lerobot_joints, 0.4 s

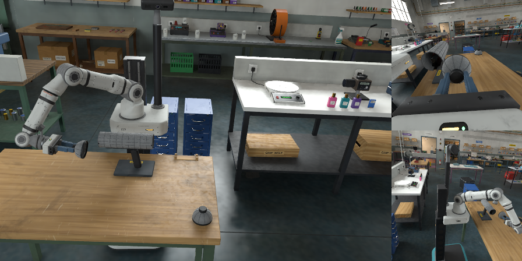R joints 45 59 82 51 107 -150, 518 -220 175, 6 99 -15, 100 -6 0, 32. Torso joints 613. Base. Camera 1782 263 948, -88 7 -47, 5 100 5
{"j1.pos": 44.7, "j2.pos": 59.4, "j3.pos": 81.6, "j4.pos": 50.8, "j5.pos": 106.9, "j6.pos": -150.4, "grip.pos": 29, "t1.pos": 613.2, "forward.pos": 0.0, "left.pos": 0.0, "turn_left.pos": 0.0}

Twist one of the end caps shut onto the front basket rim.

{"j1.pos": 48.8, "j2.pos": 58.3, "j3.pos": 92.1, "j4.pos": 47.6, "j5.pos": 109.5, "j6.pos": -158.6, "grip.pos": 0, "t1.pos": 613.2, "forward.pos": 0.0, "left.pos": 0.0, "turn_left.pos": 0.0}
